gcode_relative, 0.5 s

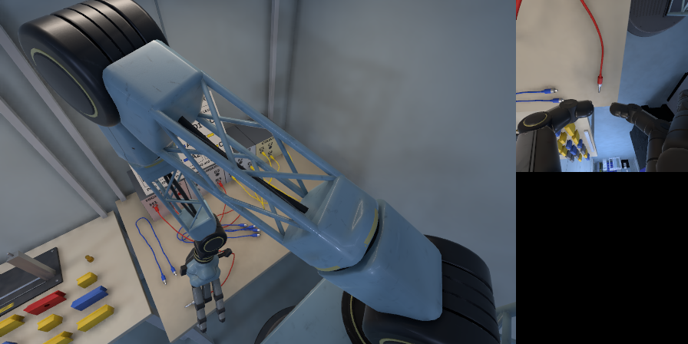R 452 228 111, -2 35 -94, -99 14 8, 24, tips 0 -25 158, 30 125 157, 0 22 160, -30 125 157. Camera 142 217 952, 51 -42 -75, -64 -77 0

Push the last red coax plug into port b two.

G91 G1 X-2.7 Y12.0 Z-60.8 A15.0 B1.3 C-2.7 S24.4
